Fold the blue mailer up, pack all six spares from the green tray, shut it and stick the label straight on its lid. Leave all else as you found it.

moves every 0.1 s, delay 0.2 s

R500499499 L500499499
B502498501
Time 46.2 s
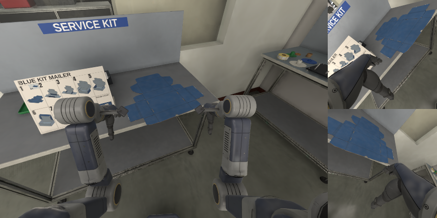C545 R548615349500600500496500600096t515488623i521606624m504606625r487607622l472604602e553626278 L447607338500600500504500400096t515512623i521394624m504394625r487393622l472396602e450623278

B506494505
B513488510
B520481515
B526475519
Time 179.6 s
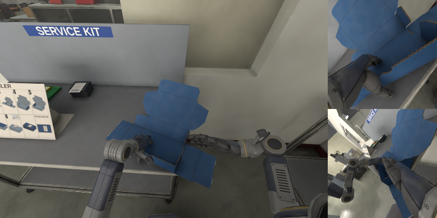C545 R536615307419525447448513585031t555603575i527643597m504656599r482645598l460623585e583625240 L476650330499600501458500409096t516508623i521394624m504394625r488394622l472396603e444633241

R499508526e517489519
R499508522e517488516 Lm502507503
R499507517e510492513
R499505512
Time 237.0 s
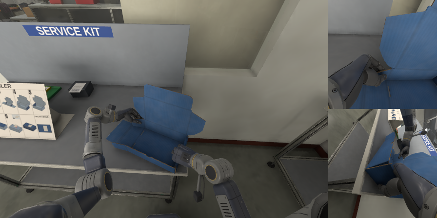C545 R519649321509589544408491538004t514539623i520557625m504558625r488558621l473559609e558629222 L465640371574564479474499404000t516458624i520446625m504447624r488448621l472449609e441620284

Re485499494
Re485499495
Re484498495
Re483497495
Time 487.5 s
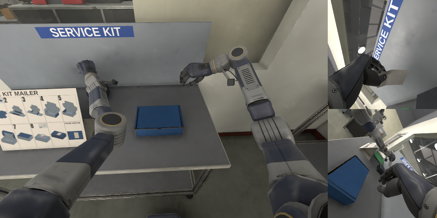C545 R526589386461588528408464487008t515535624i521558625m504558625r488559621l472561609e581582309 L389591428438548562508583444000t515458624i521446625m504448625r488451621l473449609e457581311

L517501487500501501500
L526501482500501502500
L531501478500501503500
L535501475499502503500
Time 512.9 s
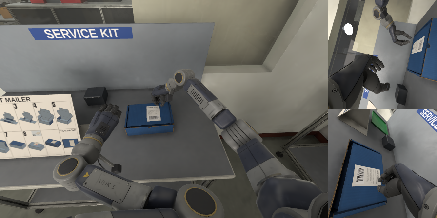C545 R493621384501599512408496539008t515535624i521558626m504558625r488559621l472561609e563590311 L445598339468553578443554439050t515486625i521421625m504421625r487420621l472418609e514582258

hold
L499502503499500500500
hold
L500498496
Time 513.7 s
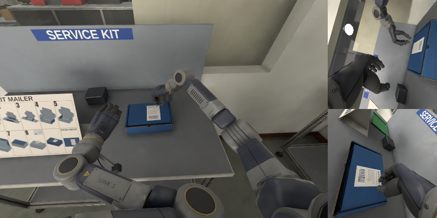C545 R493620386501599513408496539008t515535624i521558626m504558625r488559621l472561609e562590313 L445598340468554578443554439050t515486625i521421625m504421625r487420621l472418609e514582260

Le486540475
Le482539476
Le479538477
Le476536477
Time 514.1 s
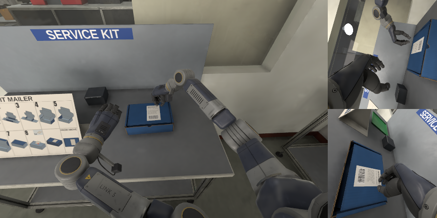C545 R493621385501599513408496539008t515535624i521558626m504558625r488559621l472561609e562590312 L445598340468554578443554439050t515486625i521421625m504421625r487420621l472418609e510593252

Le473533478
Le471531480
Le469529481
Le467526482
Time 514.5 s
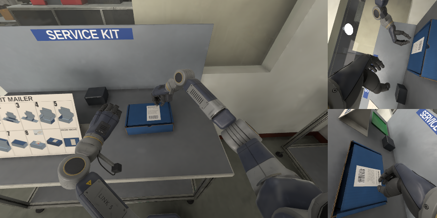C545 R493621386501599513408496539008t515535624i521558626m504558625r488559621l472561609e562590312 L445598340468554578443554439050t515486625i521421625m504421625r487420621l472418609e500609242

Le466523484
Le466521486
Le466518488
Le471513491
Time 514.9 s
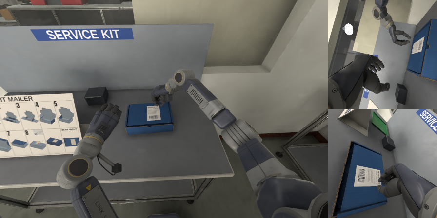C545 R493621386501599513408496539008t515535624i521558626m504558625r488559621l472561609e562590312 L445598340468554578443554439050t515486625i521421625m504421625r487420621l472418609e486621234

hold
R500499499
hold
hold
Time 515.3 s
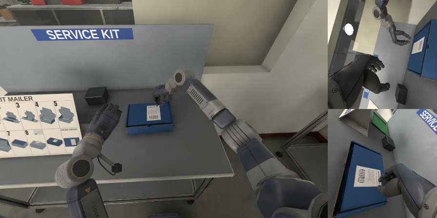C545 R493621386501599513408496539008t515535624i521558626m504558625r488559621l472561609e563590312 L445598340468554578443554439050t515486625i521421625m504421625r487420621l472418609e475626230

hold
L505505499499500497500t501497500i500501501m500501500r500502500l500502500e511495499
L511511499498500493500t501491499i500504500m500502500r500505500l500506500e526487497
L518516499498500490500t500495500i500505500m500505500l500504500e537478495
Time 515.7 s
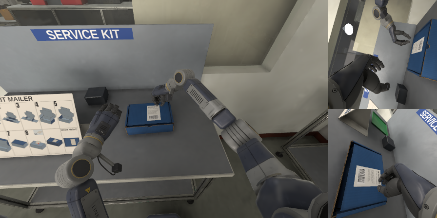C545 R493621386501599513408496539008t515535624i521558626m504558625r488559621l472561609e562590312 L445598340468554578443554439050t515486625i521421625m504421625r487420621l472418609e475626230

R500499499i500499499r500499500 L522519499497500488500t500496500i500502500m500502500r500505500l500505500e542471494
R498500502503498501500t500501500i500499500 L525522499496500487500t501487498i499507499m500504499r500505500l500505500e541467495
R495501506506496501500t500501500i500499500l500499500 L526525499496500486500t500496500i500507500m500507500r500505500l500506500e537466497
R492502510508494502500t501505499i500497500m500499500 L525525500496500485500t500498500i500505500m500510500r500505500e532466500
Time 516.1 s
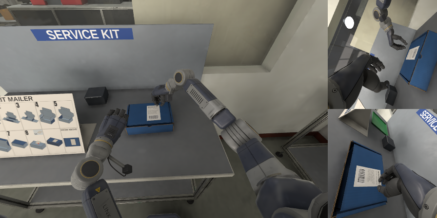C545 R493621386500599513408495538008t515535624i521558625m504558625r488559621l472561609e562590312 L454606340477562575452560436039t515479624i521425625m504425625r487426621l472424609e490617228

R490501512509493502500t500502500i500499500m500498500r500499500l500498500 L525525501496500485500t499500501i500506500m500507500r500508500l500505500e528467505
R488502514511492502500t500504499i500497499m500499500 L525525500496499485500i500504500m500505500r500505500l500505500e526468508
R486502515512492503500t500500501i500499500m500498500r500498500 L525524499496499485500t500493500i500508500m500508500r500507500l500508500e523469511
R486502516512492503500t500503499i500497499 L524523500496500486500t500490500i500509500m500504500e519470516
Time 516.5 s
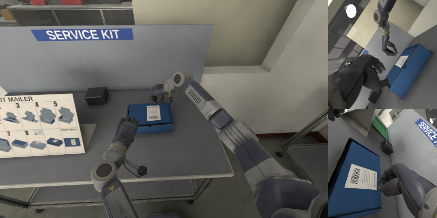C545 R489622392496597525405489528003t515538624i521556625m504557625r488558621l472559609e560591312 L466618340492570571467565432025t515473624i521433625m504434625r487434621l472431610e504602227

R487503516513491503500t500500501i500498500m500497500r500498500l500496500 L522523502497500487500t500496500i500504500m500505500r500505500l500506500e512479515
R487504515512492503500t500503500i500496500m500495500r500496500l500494500 L519521504498500489500t500496500i500505500m500505500r500505500l500506500
R487506513510493502500r500496500 L516518505498500491500t500496500i500505500r500505500l500506500
R488506512508494501500t500505498i499498499m500499499r500496500 L511514508498500495500m500505500r500505500l500506500
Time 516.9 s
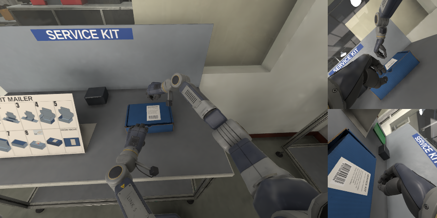C545 R483623400487590541403481513000t515540624i521553625m504555625r488556621l472556610e555591313 L477629341507574567481567428010t515466624i521441625m504440625r487440621l472439610e512590232

R489508511506495501500t502518493i499491496m500496498 L508512511499500497500t500495500i500505500m500505500r500505500l501505500
R491510508504497501500t504529486i498485493m500493496 L506511513t500495500i500504500m500505500r500505500
R494513505t505532483i498482492m501492496 L504511513t500495500
R497513503501500500500i500481491 L503509511t500492497i500505498m500503499
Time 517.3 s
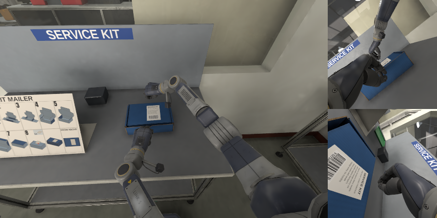C545 R478626406482585549403478502000t515544623i521552625m504551624r488551621l472553609e547589314 L483635346512575566486567427000t515461624i521447626m504447625r487447622l472446610e513590235

R498511501t506528484 L503507509t502481492i499512495m500505497
R499509499m500492496 L502506507t504471485i498518492m501508496
R499507498 L502505505t505468483i498520491m501509496
R500504498 Lm501508496
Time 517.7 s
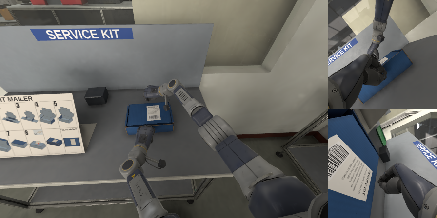C545 R476632408481584550403478502000t514548622i521553626m505551624r488551621l472553609e542588314 L484639351512575565486567427000t515456623i522449625m504451624r487449622l473447610e512593239

Lt505472484
Ri498480491 Lt504477488i499518492m500507496
Li499518492
Ri498480491
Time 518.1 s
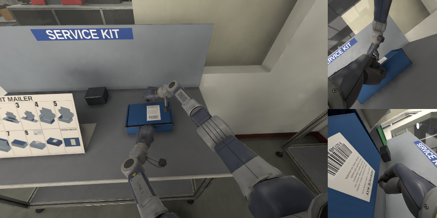C545 R476634408481584550403477502000t514548622i521553626m504550624r488551621l472553609e541588314 L485640352512575566486567427000t514453622i520448626m505451625r487449622l473447610e511594240

Rt505526485 Lt504479490i500516493m501506497
Lt504480490
Lt504480490
Lt503482490
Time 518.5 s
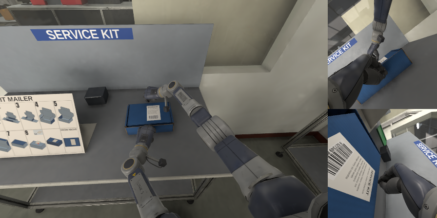C545 R476634408481584550403478502000t513549621i521552626m504551624r488551621l472553609e541588314 L485640352512575566486567427000t515451622i525451625m504451625r487449622l473447610e511594240

R500498497 Lt503481489i494510495m501507496
Lt503481489
R500499498 Lt503481489
Lt503480488i494511494m500508496
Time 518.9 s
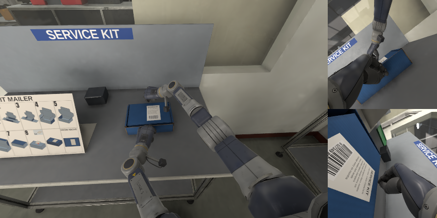C545 R476634408482584550403478502000t513549621i521553626m504551624r488551621l472553609e541588314 L485640352512575566486567427000t516446620i525454624m504451625r487449622l473447610e511594240

hold
Lt503482489m501507496
Lt505485491i497512494
Lt505484490i498513493
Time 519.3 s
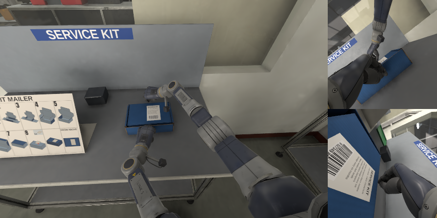C545 R476634408481584550403478502000t513549621i521553626m504551624r488551621l472553609e541588314 L485640352512575566486567427000t513445619i522453624m503451624r487449622l473447610e511594240

Lt505481489i497515493m501508496
hold
R500499496 Lm501509495
R500500494 Lt504487493i497512494m501507496
R500501492 Lt504489494i497511495m501506497
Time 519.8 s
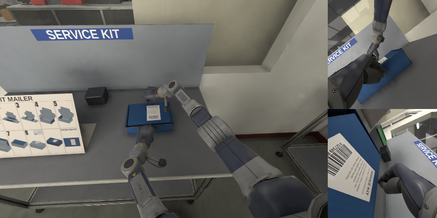C545 R476633408481584550403477502000t513549621i521553626m504551624r488551621l472553609e541588314 L485640352512575566486567427000t514444619i522452625m504451625r487449622l473447610e511594240

R500501492 Li496510495m501506497
R500500493 Lt503487492i496510495
R500500493 Li499513494
R500500493 Lt504486492m501507496
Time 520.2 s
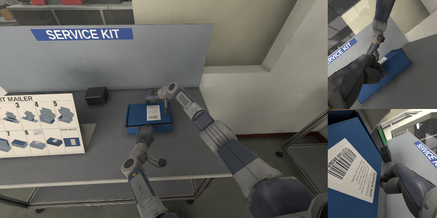C545 R476634405481584550403477502000t513549621i521553626m504551624r488551621l472553609e544592312 L485640352512575566486567427000t514444619i521453624m503451625r487449622l473447610e511594240

R500500492 Lt505485491i498513493
R500500492 Lt505486492
R499500492
R499500491 Lt506483489i499514493m502508495
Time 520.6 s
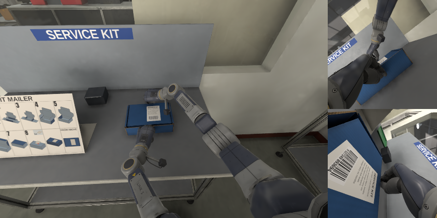C545 R477634403481584551403477502000t513549621i520553626m504551624r488551621l472553609e547594311 L485640352512575566486567427000t513444619i520453624m503451625r487450621l473447610e511594240

R499500491
R499501491
R499501491
R499501491 Lt505483490r500498501
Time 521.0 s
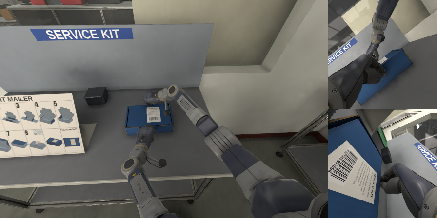C545 R477634401482584551403477502000t513549621i520553626m504551624r488551621l472553609e549597310 L485640352512574566486567427000t514443618i521454624m503451624r487451621l473447610e511594240

R499501491
R499500500 L500500499
Ri499479490
hold
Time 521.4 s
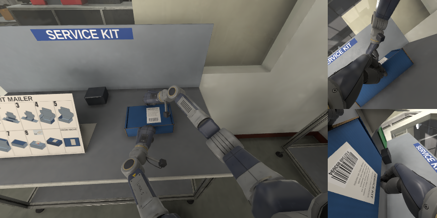C545 R477634399482584551403477502000t513549621i520553626m504551624r488551621l472553609e550599309 L485640351512574566486567427000t514443618i521454624m504451624r488452621l473447610e511594239

R500500498 Lm501508496
hold
R500501497500500500500i497481491
Lt505485491i498512494m502507496
Lt505486491
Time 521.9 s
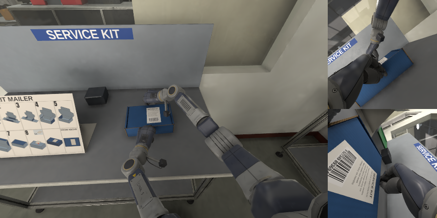C545 R476634400481584550403477502000t514550621i522552626m504551624r488551621l472553609e549597310 L485640351512574566486567427000t513443618i521454624m503451624r488451621l473447610e511594239

Lt505485491i498513494
R500501498 Lt505483490i498514493m501508496
R500499501497499499500
R500494504493498499500 Lt505484491i498513493m501507496
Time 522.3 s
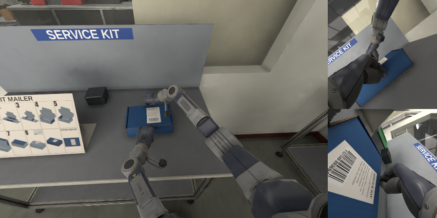C545 R476634400481584551403477502000t514550621i522552626m504551624r488551621l472553609e549598309 L485640351512574566486567427000t514443618i521453624m504451624r488451621l473447610e511594239

R500487505489498499500 Lt505487492i498511494
R500480502486499498500
R501481494484499498500 Lt505484490i498512494
R503486485483499498500 Lt505483490i497512494m501507496
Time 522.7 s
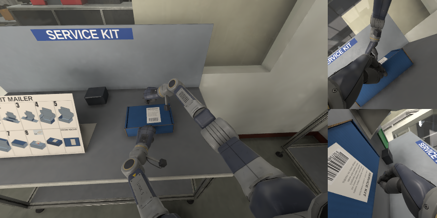C545 R477631402482590539402479503000t514550621i522552626m504551624r488551621l472553609e545590313 L485640352512574566486567427000t514443618i522455623m503451624r488451621l473447610e511594240

R505492478483499498500 Lt505484490
R507497474484499498500 Li499514493
R507504475487499498500 Lt506486491i499513494
R505509479491499498500
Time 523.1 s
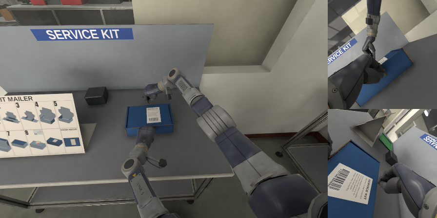C545 R478626394484598515402483506000t514550621i522552626m504551624r488551621l472553609e540579317 L485640352512574566486567427000t513442618i520454623m502451624r488451621l473447610e511594240

R502509485494499499500 Lt506486492i499512494
R502507491496500500500 Lt506487493m502506497
R501503494
R500501497 Lt505486492
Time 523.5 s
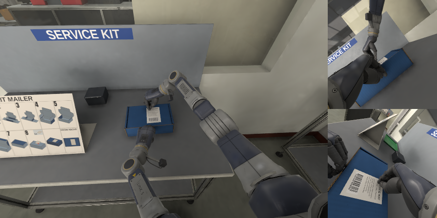C545 R480629386485599502401485507000t514550621i522552626m504551624r488551621l472553609e543582316 L485640352512574566486567427000t513443618i521455623m502452624r488451621l473447610e511594240

Lm502507496
hold
Lt505485491i498512494
Lt505484490i498513494m501508496
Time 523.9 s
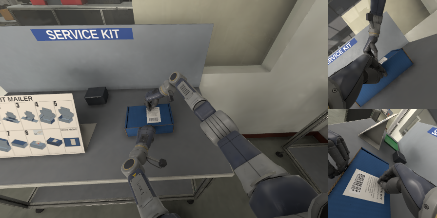C545 R480630385485599501401485508000t514550621i522552626m504551624r488551621l472553609e543584316 L485640352512574566486567427000t514443618i521454623m504451625r488451621l473447610e511594240

R500500498
R500501498 Lt505485491
R500502498 Lt505489494i499511494m501506496
R500502499 Lt505491495i499510495m502506497
Lt505489494i499511495
R500503499500500499500 L499499500t506485491i499513494m502508496
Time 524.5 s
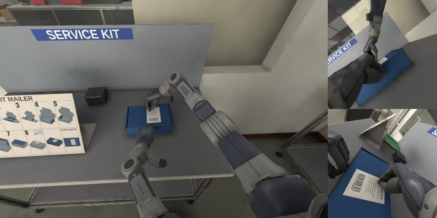C545 R480631385485599501401485508000t514550621i522552626m504551624r488551621l472553609e543584316 L485640352512574566486567427000t513443618i520454624m503451625r488451621l473447610e511594240

Lt504486491i497511494
Lt503489494i495508496m500506497
Li497510495
Lt506488493i500511494m502507496
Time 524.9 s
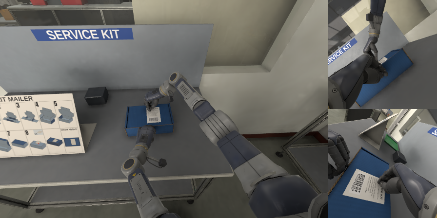C545 R480631386485599501401485507000t514550621i522551625m504551624r488551621l472553609e543583316 L485640352512574566486567427000t514442618i522455624m504452625r488451621l473447610e511594240

Lt505491495i499510495m502506496
Lt504489494
Lt506485491i499513494m501508496
R500502497 Li501512494m502508495
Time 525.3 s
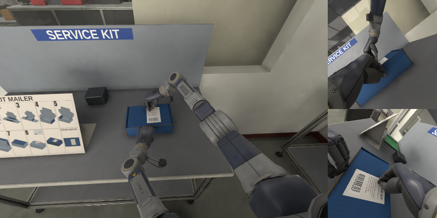C545 R480631386485599501401485507000t514550621i522551625m504551624r488551621l472553609e543583316 L485640352512574566486567427000t513442617i520455623m504451625r488451621l473447610e511594240

R498502494 Lt506487492i500511494
R497502491 Lt505490494i499510495m501507496
R497503490 Lt505486491i498512494m501508496
R498502490
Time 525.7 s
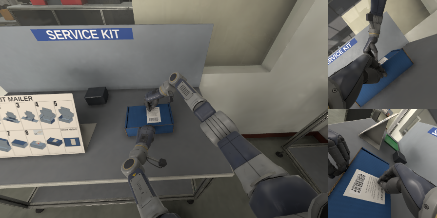C545 R480631385485599501401485508000t514550621i522551625m504551624r488551621l472553609e544585316 L485640352512574566486567427000t513441617i521455623m504451624r488451621l473447610e511594240

R499502488 Lt506488493i499511494m502507496
R500502487 Lt505490494i498509495
R501502487 Lt505489494i498510495
R502502487 Lt506486492i498511494
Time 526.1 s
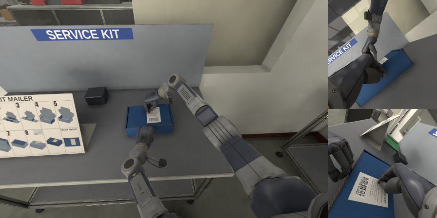C545 R479631381486599501401485508000t514550621i522551625m504551624r488551621l472553609e547589314 L485640352512574566486567427000t513441617i521456623m503451624r488451621l473447610e511594240

R501502487
R503502490 Lt506488492
R507502494 Li498511495
R511502498 Lt505487492
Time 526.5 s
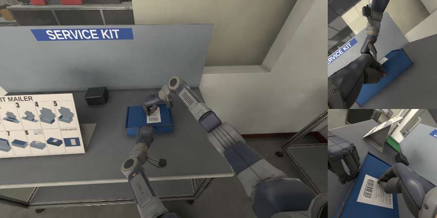C545 R480631376486599501401485508000t514550621i522551625m504551624r488551621l472553609e551594312 L485640352512574566486567427000t513440617i521456623m503451624r488451621l473447610e511594240

R512502499 Li498511494
R512502500 Lt505491495i498510495m502506497
R513502500 Li498510495
R513502500 Lt505488492i498511494m501508496
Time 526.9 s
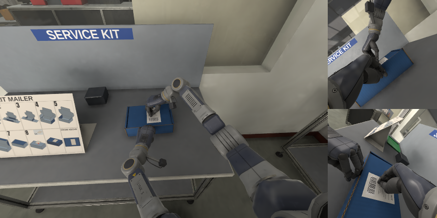C545 R483631375485599501401485507000t514550621i522551625m504551624r488551621l472553609e554596310 L485640352512574566486567427000t513440617i521455623m503451624r488451621l473447610e511594240

R512502499
R512502500 Lt505489493
R513502500 Lt505490495i498509496m502506497
R511502500 Lt506491495
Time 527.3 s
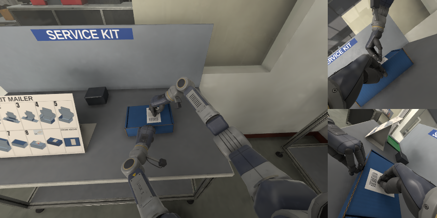C545 R489631376485599501401485507000t514550621i522551626m504551624r488551621l472553609e557597310 L485640352512574566486567427000t513440616i521457622m502451624r488451621l473447610e511594240

Li498508496
Lt504495497i498507496m502505497
Lt504494496i497507496
Lt504490494i496508496m501506496
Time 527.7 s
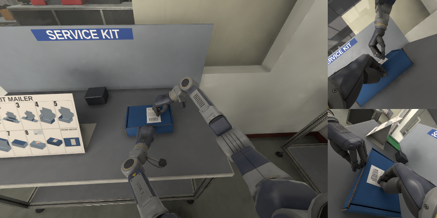C545 R492631376485599501401485507000t514550621i522551626m504551624r488551621l472553609e559597309 L485640352512574566486567427000t514440617i523456623m503451625r488451621l473447610e511594240

Lt504487492i497511495m501508496
R501502496 Li497511494
R502502492 Lt504488493
R503503489 Lt504489493
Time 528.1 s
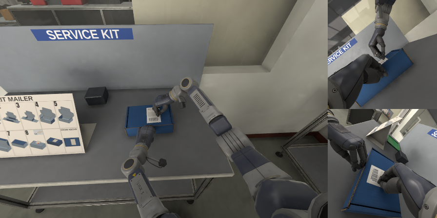C545 R493631376485599501401485507000t514550621i522551625m504551624r488551621l472553609e559597309 L485640352512574566486567427000t514439616i522455624m504451624r488451621l473447610e511594240

R503502489 Lt505488493i498512494
R498502491
R490503494
R484502496 Lt504488492
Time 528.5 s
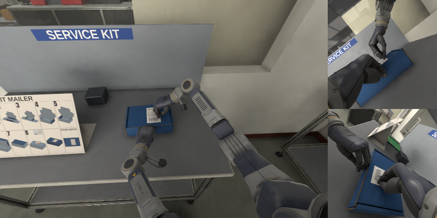C545 R494631372485599501401485508000t514550621i522551625m504551624r488551621l472553609e561600307 L485640352512574566486567427000t514439616i521455623m504451625r488451621l473447610e511594240

R483502497 Lt504489493
R483502497
R483502496
R483502497
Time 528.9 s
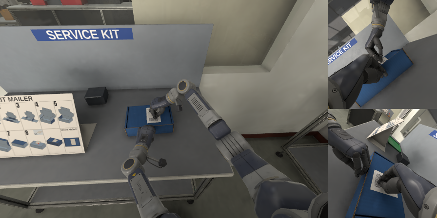C545 R488631371486599501401486508000t514550621i522551625m504551624r488551621l472553609e558600307 L485640352512574566486567427000t515439616i522455623m505451625r488451621l473447610e511594240

R483502497
R487502495
R494502492
R499502489
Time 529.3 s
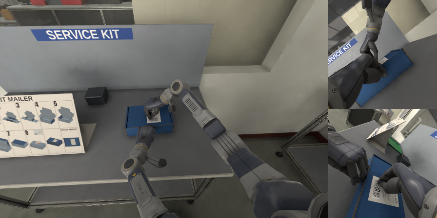C545 R481631370486599501401486508000t514550621i522551625m504550624r488551621l472553609e555600308 L485640352512574566486567427000t515439616i522455623m505451625r488451621l473447610e511594240

R500503488
R503502491
R509502496
R513503499
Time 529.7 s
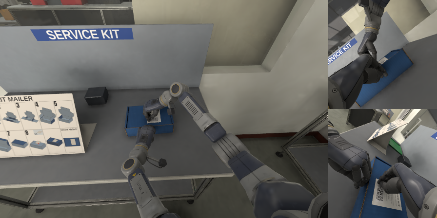C545 R481631367485599501401485507000t514550621i522551625m504551624r488551621l472553609e556602306 L485640352512574566486567427000t515439616i522455623m505451625r488451621l473447610e511594240

R513503500
R514502501
R514503501
R513503500
